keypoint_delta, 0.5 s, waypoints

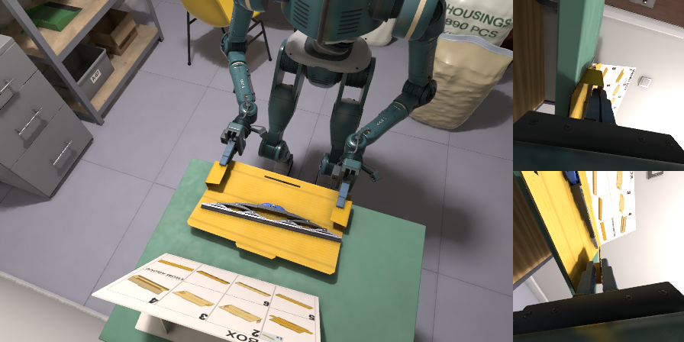R -132 837 499, -34 0 -94, 0 -100 0, 12. L 201 838 360, -34 1 -94, 0 -100 0, 1. Base. Camera 871, -3 87 49, 100 4 0

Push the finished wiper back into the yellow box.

R507500515498501501498501501 L500500500500505500500496500 B500500500
